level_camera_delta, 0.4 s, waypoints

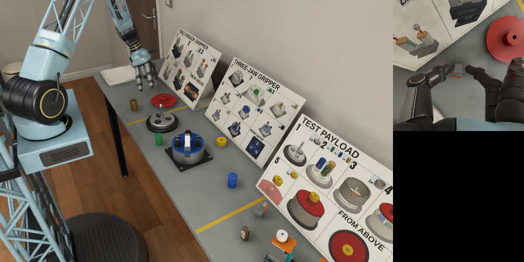R -230 730 1422, 41 91 -6, -16 0 -99, 31, tips 0 -29 176, 30 119 162, 0 26 178, -30 125 157. Camera 784, 0 61 79, 100 0 0

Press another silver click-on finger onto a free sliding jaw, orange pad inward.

R500513500500500500500t500501500i500506494m500500500r500500501
